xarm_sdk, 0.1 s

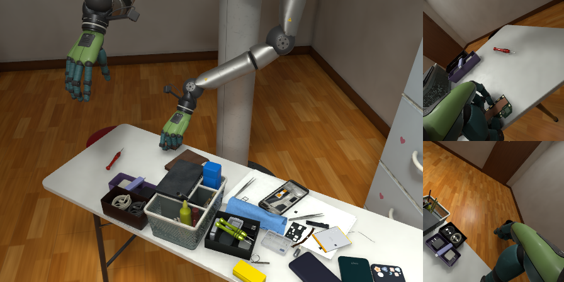R 614 -177 337, 0 0 -100, 99 11 0, 96, tips 15 -12 123, 21 106 124, 4 106 125, -13 107 122, -28 104 102. L 375 -99 -4, 3 -1 -100, -98 19 -3, 16, tips 17 -25 106, 17 -68 108, 6 -44 64, -10 -41 57, -22 -41 52. Camera 1317 447 811, -75 -31 -59, -39 92 1
right.set_servo_cartesian([614.3, -176.8, 336.9, -180.0, 0.0, 96.5])
right.set_gripper_position(850)
right.move_thumb(14.9, -11.9, 123.1)
right.move_index(21.1, 105.6, 124.3)
right.move_middle(3.9, 106.2, 125.3)
right.move_ring(-12.6, 106.7, 121.6)
right.move_little(-28.2, 104.3, 102.2)
left.set_servo_cartesian([375.2, -98.9, -3.8, -178.0, -0.1, -101.0])
left.set_gripper_position(143)
left.move_thumb(16.6, -24.6, 106.4)
left.move_index(17.1, -67.5, 108.1)
left.move_middle(6.1, -44.1, 63.5)
left.move_ring(-9.5, -41.0, 57.2)
left.move_little(-21.6, -41.2, 51.7)

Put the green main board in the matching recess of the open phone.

right.set_servo_cartesian([614.4, -176.8, 336.8, -180.0, 0.0, 96.5])
left.set_servo_cartesian([375.9, -98.4, -2.8, -177.9, 0.0, -101.0])
left.set_gripper_position(11)
left.move_thumb(16.8, -29.7, 104.5)
left.move_index(18.3, -59.9, 105.3)
left.move_middle(6.0, -44.5, 62.8)
left.move_ring(-10.0, -41.8, 56.5)
left.move_little(-21.4, -41.5, 50.9)
